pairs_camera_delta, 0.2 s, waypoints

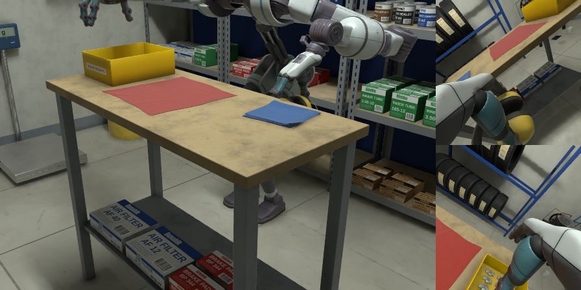R -349 -408 1466, 1 92 39, -75 26 -61, 119, tips 21 -14 152, 30 130 154, 6 130 155. L 244 -142 1511, 0 93 38, 82 -21 53, 119, tips 21 13 152, 30 -128 154, 5 -128 154. Camera 1256, -1 -92 -39

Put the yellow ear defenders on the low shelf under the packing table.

R: position x=+0 y=+0 z=+0 | L: position x=-12 y=+48 z=+28 rotation rx=-0.1 ry=+0.0 rz=+0.1 grip=-13 thumb thumb_x=+0 thumb_y=-30 thumb_z=+5 index index_x=-1 index_y=+20 index_z=+4 middle middle_x=+0 middle_y=+11 middle_z=+1
